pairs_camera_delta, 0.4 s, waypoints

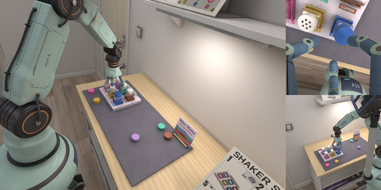R -179 -45 933, -10 79 60, 37 59 -72, 58, tips 0 -37 146, 32 18 147, -32 19 146. Base. Camera 685, 10 -79 -60

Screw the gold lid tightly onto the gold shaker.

position x=-78 y=+10 z=+15 rotation rx=+3.9 ry=-32.8 rz=-24.9 grip=+1 thumb thumb_x=+0 thumb_y=+0 thumb_z=+0 index index_x=+1 index_y=+0 index_z=+0 middle middle_x=+0 middle_y=+0 middle_z=+0 | base forward=+0 left=+0 turn_left=+0.0
